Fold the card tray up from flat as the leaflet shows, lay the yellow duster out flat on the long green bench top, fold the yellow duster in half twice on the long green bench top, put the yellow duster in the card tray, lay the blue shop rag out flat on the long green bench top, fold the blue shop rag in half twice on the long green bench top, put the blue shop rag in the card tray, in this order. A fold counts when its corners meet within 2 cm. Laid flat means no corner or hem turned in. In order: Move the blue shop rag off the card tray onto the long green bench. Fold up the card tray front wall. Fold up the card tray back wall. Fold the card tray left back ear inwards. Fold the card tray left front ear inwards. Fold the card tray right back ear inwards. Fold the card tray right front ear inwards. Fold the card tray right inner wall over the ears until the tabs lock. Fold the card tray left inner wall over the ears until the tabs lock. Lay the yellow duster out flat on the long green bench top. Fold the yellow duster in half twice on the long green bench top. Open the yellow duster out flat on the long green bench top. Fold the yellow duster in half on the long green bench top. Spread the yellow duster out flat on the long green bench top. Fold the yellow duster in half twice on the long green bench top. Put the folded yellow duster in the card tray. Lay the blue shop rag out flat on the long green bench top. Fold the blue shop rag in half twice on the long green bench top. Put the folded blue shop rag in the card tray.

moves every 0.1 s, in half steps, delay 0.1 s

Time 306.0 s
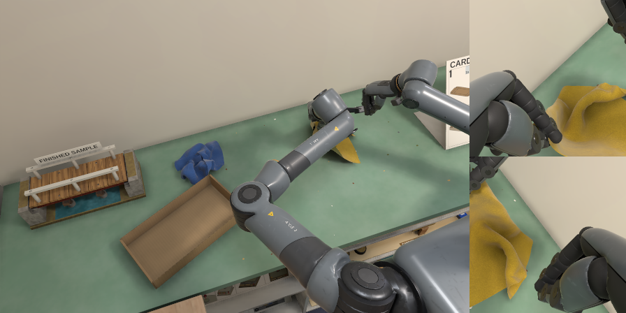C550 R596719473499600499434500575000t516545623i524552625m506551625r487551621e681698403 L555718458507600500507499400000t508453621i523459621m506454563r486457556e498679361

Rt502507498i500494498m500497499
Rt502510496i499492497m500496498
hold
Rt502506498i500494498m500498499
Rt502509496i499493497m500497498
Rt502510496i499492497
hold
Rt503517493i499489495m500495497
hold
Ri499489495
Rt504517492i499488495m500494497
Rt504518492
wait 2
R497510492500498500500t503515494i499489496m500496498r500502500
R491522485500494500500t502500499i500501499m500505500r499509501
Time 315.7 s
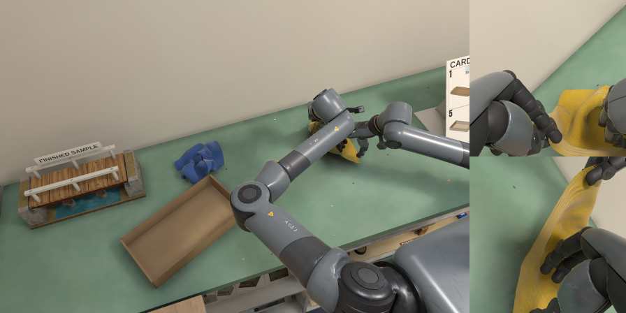C550 R581746454501600499416501554044t517516624i526577624m506577625r485577621e678710397 L555718458507600500507499400000t508453621i523459621m506454563r486457556e498679361

hold
hold
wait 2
R501504503
R501514507
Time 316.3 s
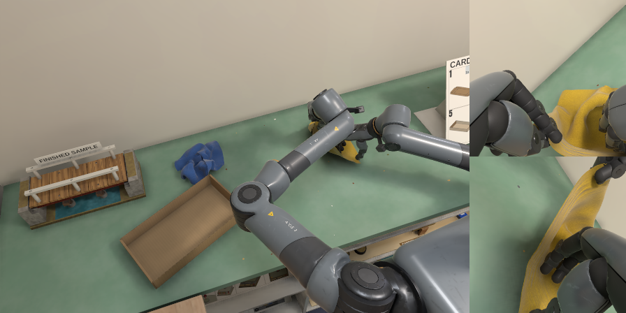C550 R580747453501600499415501553045t517516624i526577624m506577625r485578621e678710397 L555718458507600500507499400000t508453621i523459621m506454563r486457556e498679361

R500520506
R499518502
R500516500
R501514498
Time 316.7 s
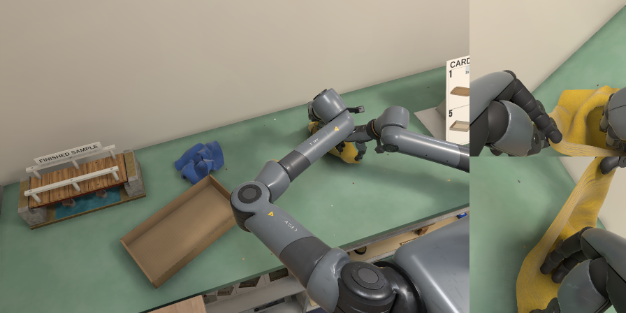C550 R580750454500600499415501553044t517516624i526577624m506577624r485578621e677711397 L555718458507600500507499400000t508453621i523459621m506454563r486457556e498679361

L500500500
R503512499m500501500
hold
R501510498m500502500
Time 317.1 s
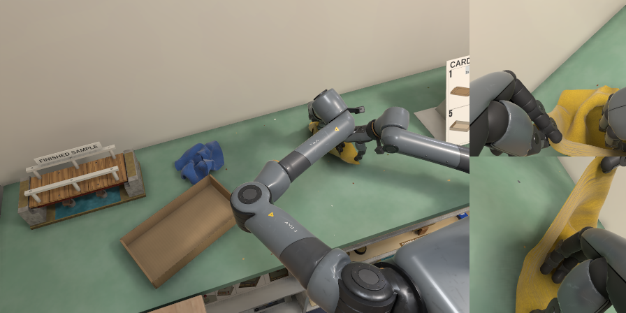C550 R580750454500600499415500553044t517516623i526577624m506577624r485578621e677711396 L555718457507600500507499400000t508453621i523459621m506454563r486457556e498679361

Rm500502501
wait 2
Rt500505500i500496500m500496500r500495500
hold
Ri500496500m500495500r500495500
Rt501505500i500496500m500496500r500495500
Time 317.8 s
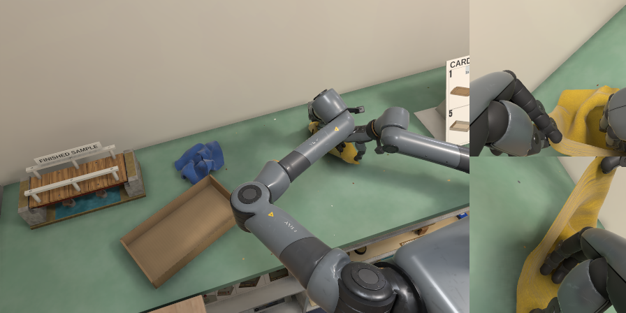C550 R580750454500600499415501553040t516518624i526575624m506575624r485574621e677711397 L555718457507600500507499400000t508453621i523459621m506454563r486457556e498679361

R502510501i500496500m500496500r500494500
Rt501504500i500496500m500496500r500494500
Rt500505500i500496500m500496500r501494500
Ri500496500m500496500r501494500
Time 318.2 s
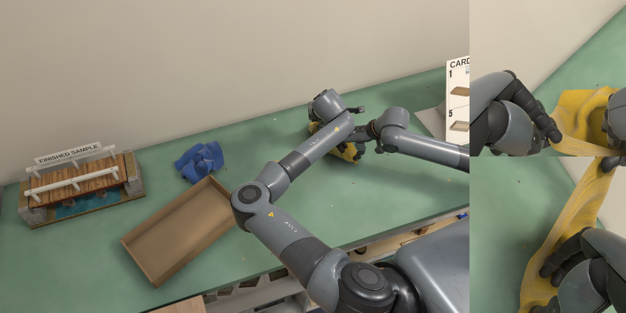C550 R580750454500600499415501553033t517521624i526571624m506570624r486568621e677711397 L555718457507600500507499400000t508453621i523459621m506454563r486457556e498679361

Rt500505500i500496500m500496500r501494500
Rt500505500i500496500m500496500r501494500
Rt500506500i500496500m500496500r501494500
Rt500506500i500496500m500496500r501494500
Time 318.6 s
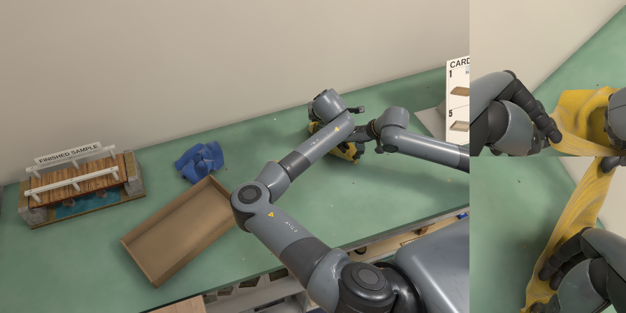C550 R580750454501600499415501553025t516524624i525567624m506565624r486561621e677711397 L555718457507600500507499400000t508453621i523459621m506454563r486457556e498679361

Rt501506500i500496500m500496500r501494500
Rt501506500i500496500m500495500r501494500
R501508498t501506500i500496500m500495500r501494499
Rt500507499i500496500m500495500r501494499
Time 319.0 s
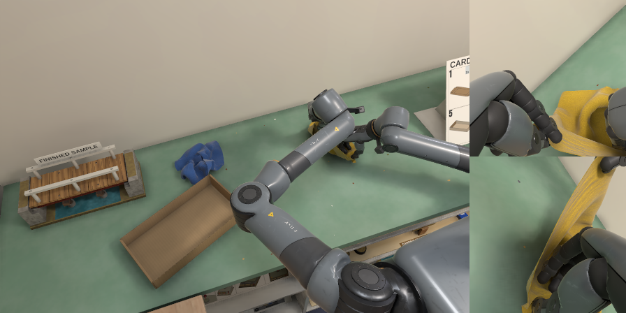C550 R580750454501600499415501553015t516529624i525562625m506560624r487553622e677711397 L555718457507600500507499400000t508453621i523459621m506454563r486457556e498679361

Rt500507499i500495500m500495500
R502510501t500506500i500495500m500495500
Rt500505500i500495500m500495500
R503510499t500504500i500495500m500495500
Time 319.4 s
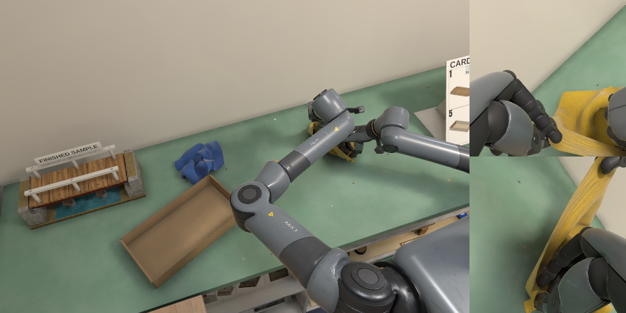C550 R580750455500600499415501553003t516536623i524557625m506554625r487548621e677711397 L555718457507600500507499400000t508453621i523459621m506454563r486457556e498679361

Rt500506500i499495500m500495500
Ri499494500m500495500
Rt500502499i499493499
Rt501509497i500494498m500496498
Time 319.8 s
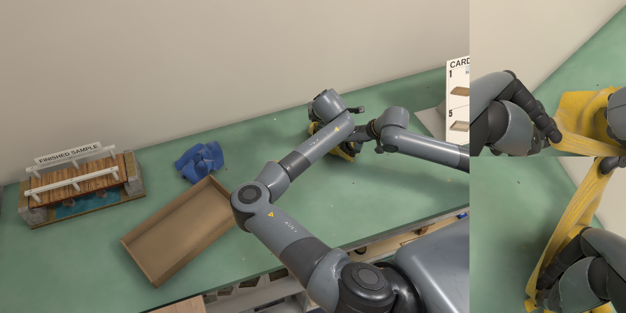C550 R580750455500600499415500553000t516538625i524554626m506551626r487547621e677711397 L555718457507600500507499400000t508453621i523459621m506454563r486457556e498679361

Rt502516495i499491497m500495497
Rt503523493i499490496m500494497
Rt503523492i499490496
hold
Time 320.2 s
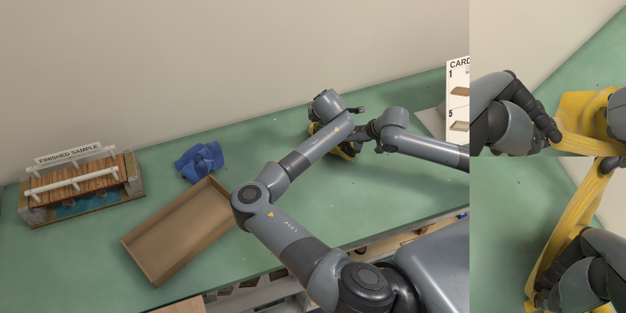C550 R580750454500600499415501553000t516537625i524552625m506550625r487547621e677711397 L555718457507600500507499400000t508453621i523459621m506454563r486457556e498679361

hold
hold
R504496502
R509490504
R511480509500502500500
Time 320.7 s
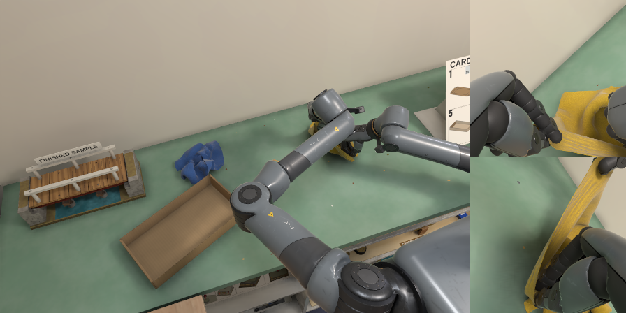C550 R580749455501600499415501553000t516538625i524552625m506550626r487547621e677711397 L555718458507600500507499400000t508453621i523459621m506454563r486457556e498679361

R512468512
R515460515500504500500
R517462516500506500500
R518464518500506500500
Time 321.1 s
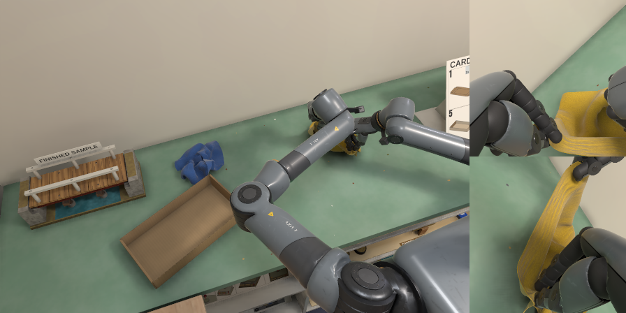C550 R584742458501600499416501555000t516538625i524552625m506550626r487547621e679708398 L555718458507600500507499400000t508453621i523459621m506454563r486457556e498679361

R520466519500508500500
R520466519500508500500
R518464518500508500500
R516462520500508500500
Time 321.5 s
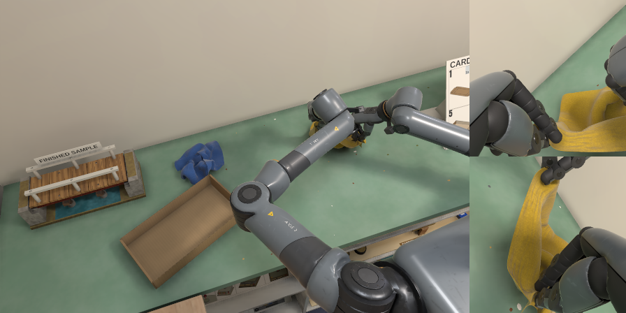C550 R588735462500600499420501559000t516538625i524552625m506550626r487547621e680705399 L555718458507600500507499400000t508453621i523459621m506454563r486457556e498679361

R514464519500508500500
R514464519500508500500
R513464516500508500500
R511464515500506500500
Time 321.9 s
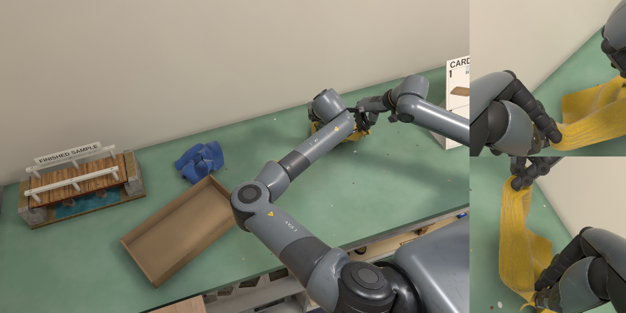C550 R591727466500600499423501564000t516538625i524552625m506550626r487547621e681702401 L555718458507600500507499400000t508453621i523459621m506454563r486457556e498679361

R510468513500506500500
R507474509500506500500
R505482509
R502490505
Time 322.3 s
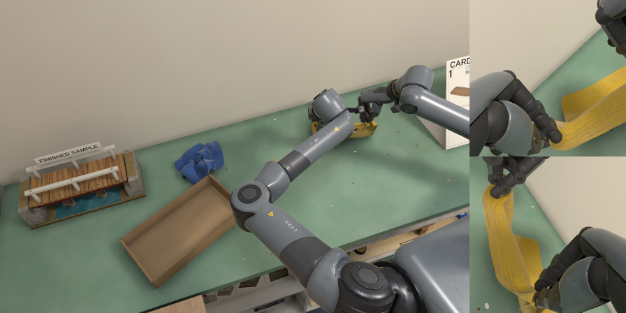C550 R593721468500600499426501568000t516538625i524552625m506550626r487547621e681699402 L555718458507600500507499400000t508453621i523459621m506454563r486457556e498679361

hold
hold
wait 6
R495488502502502501500 L494490500504500502500
R489476506504502502500 L487478501505502504500
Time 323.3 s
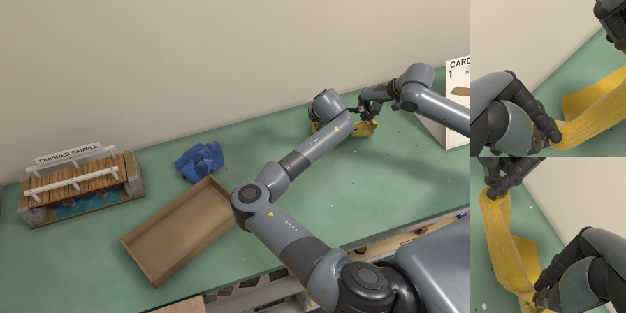C550 R593720469500600499426501568000t516538625i524552625m506550626r487547621e680699403 L555718458507600500507499400000t508453621i523459621m506454563r486457556e498679361

R483464510505502504500 L482466501505502504500
R477458514505502504500 L478460502507502505500
R474454515505502504500 L475458503506502507500
R475454513506502507500 L472458504506504507500
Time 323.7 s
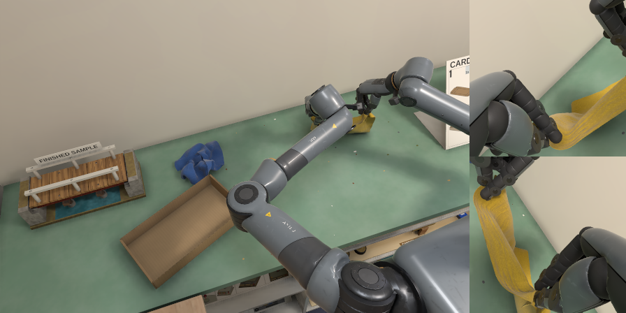C550 R589713471498600502428497569000t516538625i524552625m506550626r487547621e677697405 L551711458504600504506504400000t508453621i523459621m506454563r486457556e496676360

R473456513506504507500 L471456503507502505500
R469458511507502505500 L470458500507502503500
R465460507507500505500 L464462498506502502500
R462464504505502504500 L460466497506500502500
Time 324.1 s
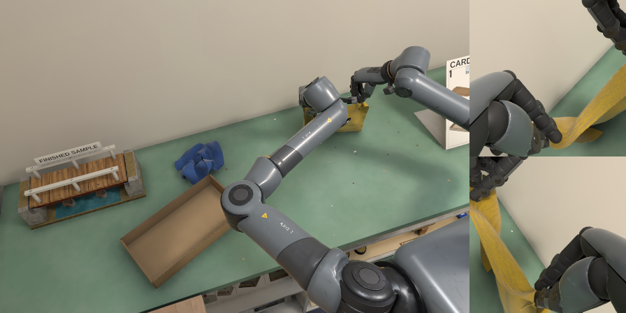C550 R583704474494600506429491570000t516538625i524552625m506550626r487547621e672695409 L545702459500600509504509400000t508453621i523459621m506454563r486457556e493673358

R460466503505502504500 L460466497506500500500
R460466503507500505500 L463468495506500500500e481484479
R462468504504500506500 L465470496506500500500
R466474503504500506500 L469474496506500500500
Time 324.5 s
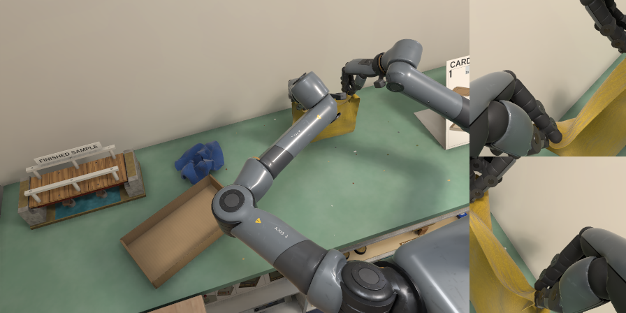C550 R574696475490599510430486570000t516538625i524552625m506550626r487547621e666692412 L536695458500599513504513401000t508453621i523459621m506454563r486457556e488670353

R473480502 L476482496
R482484501504500502500 L481486499502500501500
R489492500 L491492501
hold
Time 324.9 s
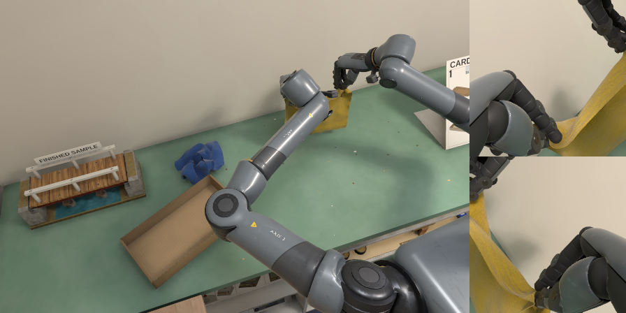C550 R568691476488599512430483570000t516538625i524552625m506550626r487547621e661690414 L531691458499599516504516401000t508453621i523459621m506454563r486457556e486668350

L500500500
hold
hold
hold
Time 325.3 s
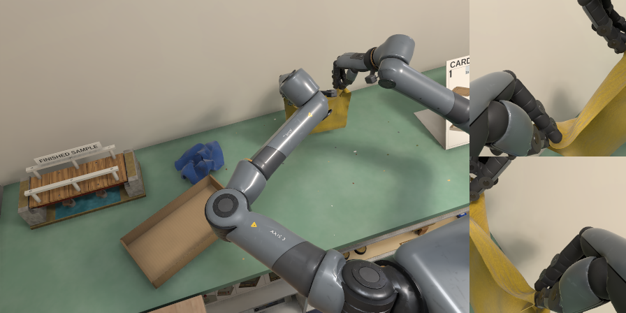C550 R568691476488598512430482569000t516538625i524552625m506550626r487547621e661690414 L530690458499599517503517401000t508453621i523459621m506454563r486457556e486668350

hold
hold
hold
hold
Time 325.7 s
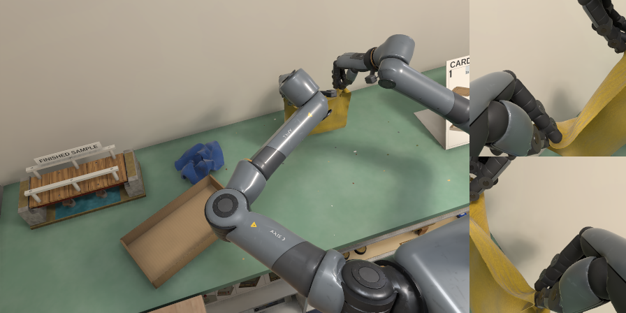C550 R568691476488598512430482569000t516538625i524552625m506550626r487547621e661690414 L530691458499599517504517401000t508453621i523459621m506454563r486457556e486668350

hold
hold
hold
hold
